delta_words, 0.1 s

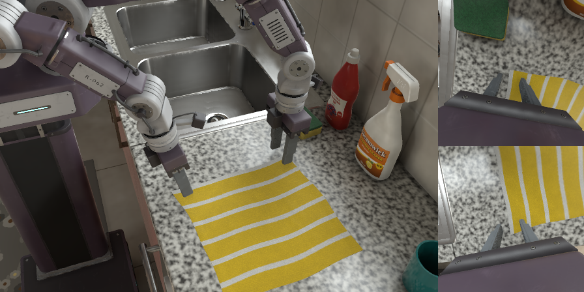R -73 721 622, 20 98 9, 41 0 -91, 45. L 162 724 726, 0 100 0, 42 0 -91, 45. Camera 753, 1 70 72, 100 -1 0

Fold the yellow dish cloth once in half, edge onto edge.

R down 14 tipaway 0 L down 14 tipaway 0
